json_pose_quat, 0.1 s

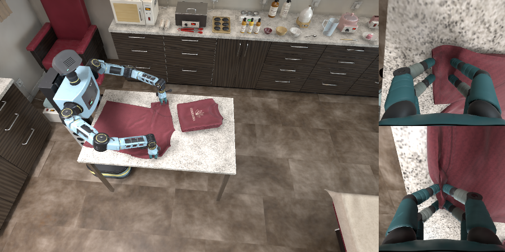R 581 -275 27, 0 0 -100, -6 100 0, 1, tips 19 -9 129, 19 8 129, -19 8 129, -19 -7 129. L 560 260 15, 0 0 -100, 43 -91 0, 27, tips 18 22 129, 19 -20 129, -19 -21 130, -19 21 129. Base. Camera 889 -1010 1540, -4 56 -83, 100 9 1
{"right": {"position": [0.581, -0.275, 0.027], "rotation": [0.000, -0.029, 1.000, -0.001], "gripper": 0.001, "thumb": [0.019, -0.009, 0.129], "index": [0.019, 0.008, 0.129], "middle": [-0.019, 0.008, 0.129], "ring": [-0.019, -0.007, 0.129]}, "left": {"position": [0.560, 0.260, 0.015], "rotation": [0.001, 0.976, 0.218, 0.000], "gripper": 0.027, "thumb": [0.018, 0.022, 0.129], "index": [0.019, -0.020, 0.129], "middle": [-0.019, -0.021, 0.130], "ring": [-0.019, 0.021, 0.129]}, "base": [0.000, 0.000, 0.000]}

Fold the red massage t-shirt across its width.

{"right": {"position": [0.581, -0.275, 0.028], "gripper": 0.000, "thumb": [0.019, 0.008, 0.120], "index": [0.019, -0.018, 0.112], "middle": [-0.019, -0.019, 0.113], "ring": [-0.019, 0.019, 0.112]}, "left": {"position": [0.560, 0.260, 0.013], "rotation": [0.000, 0.976, 0.218, 0.000], "gripper": 0.000, "thumb": [0.018, 0.011, 0.126], "index": [0.019, -0.004, 0.124], "middle": [-0.019, -0.005, 0.125], "ring": [-0.019, 0.004, 0.124]}}
